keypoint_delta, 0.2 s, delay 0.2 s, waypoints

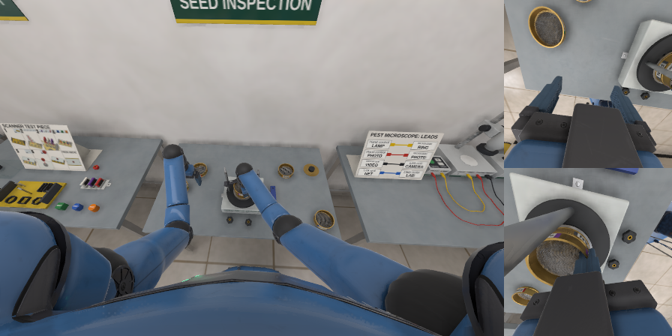R -35 835 427, 0 100 0, 32 0 -95, 5. L -320 741 448, 0 100 0, 100 0 -6, 94. Base. Camera 1723, 0 81 59, 100 0 0

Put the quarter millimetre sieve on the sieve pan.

R501501500493501519507501480 L500500501 B500500500
